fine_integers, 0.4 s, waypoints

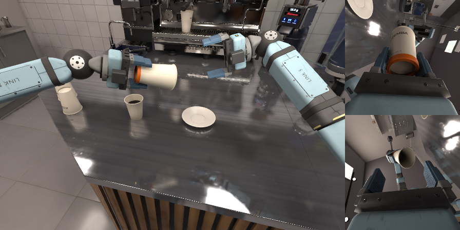R 709 36 309, -22 94 -26, 3 -26 -96, 94. L 609 214 286, 46 -85 -27, 6 -27 96, 59. Camera 151 20 517, 76 18 -62, 23 -97 0
70853,3614,30918,-18322,-1806,1859,9400,60890,21405,28646,18170,3940,3966,5922

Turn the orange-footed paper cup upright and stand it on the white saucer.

70602,5779,30941,-15924,-1962,2014,9400,61915,20052,30655,15597,4461,4395,5800
